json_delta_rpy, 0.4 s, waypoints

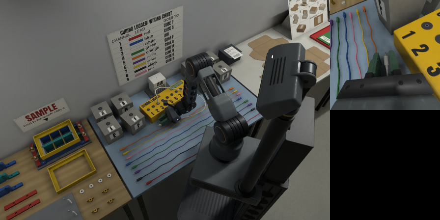R 438 -131 34, 66 56 -50, 65 -76 0, 22. Base. Camera 79 667 1242, 24 -57 -78, -94 -34 -4

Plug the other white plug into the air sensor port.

{"arm": {"position": {"x": 0.7, "y": 0.8, "z": -9.6}, "rotation": {"roll": 0.0, "pitch": 0.0, "yaw": -0.7}}, "base": {"forward": 0.3, "left": 0.0, "turn_left": 0.0}}
